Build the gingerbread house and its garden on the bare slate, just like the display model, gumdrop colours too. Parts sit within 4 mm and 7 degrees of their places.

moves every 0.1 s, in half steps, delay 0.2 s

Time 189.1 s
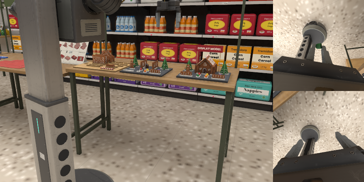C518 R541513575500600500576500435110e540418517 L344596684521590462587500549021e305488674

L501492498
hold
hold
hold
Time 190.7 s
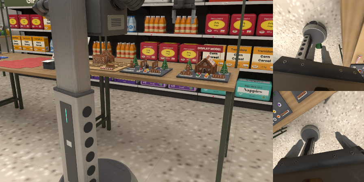C518 R570510608500600500576500435110e566415548 L373593718521590462587500549021e331485705

B554500499
B545500499
B536500500
B526500500
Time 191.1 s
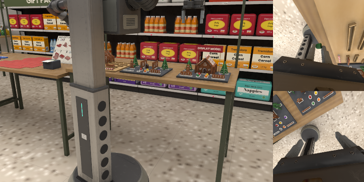C518 R587511628500600500576500435110e583415568 L390593738521590462587501549021e348485725

B514500500
hold
hold
hold
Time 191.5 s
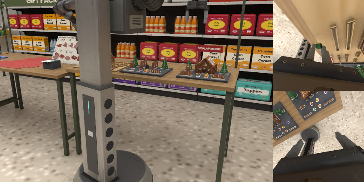C518 R593511635500600500576500435110e591415577 L396593745521590462587501549021e356485735

hold
hold
hold
L500500500
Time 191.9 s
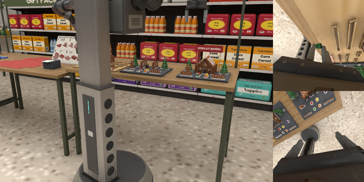C518 R592510634500600500576500435110e591415577 L395593744521590462587500549021e356485734

hold
hold
hold
L499512502
